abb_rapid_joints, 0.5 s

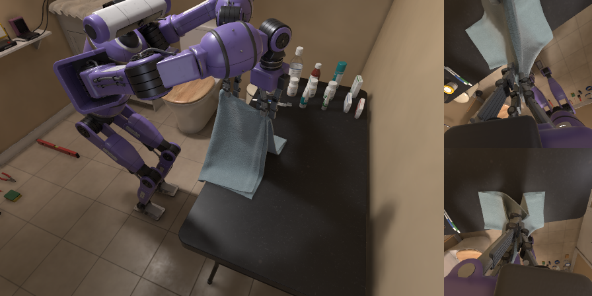R joints 144 53 -90 70 -69 96 -111, 692 -67 317, 2 1 -100, -37 -93 -2, 0. L joints 146 57 -83 100 116 -94 53, 540 -3 316, 0 1 -100, -38 -93 -1, 4. Torso joints 305. Camera 811 -735 833, -26 64 -72, 93 38 0
T_ROB_R: MoveAbsJ [143.9,53.5,-89.5,69.9,-68.7,95.9,-111.0], vmax, fine, tool0;
T_ROB_R: g_MoveTo 0.0;
T_ROB_L: MoveAbsJ [146.3,56.7,-83.0,99.8,115.6,-94.2,53.1], vmax, fine, tool0;
T_ROB_L: g_MoveTo 3.7;
Set_torso [304.9];

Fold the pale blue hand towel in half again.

T_ROB_R: MoveAbsJ [150.8,60.4,-89.0,78.0,-64.6,99.1,-87.0], vmax, fine, tool0;
T_ROB_L: MoveAbsJ [149.7,60.1,-77.5,99.0,117.7,-103.5,32.2], vmax, fine, tool0;
T_ROB_L: g_MoveTo 0.0;
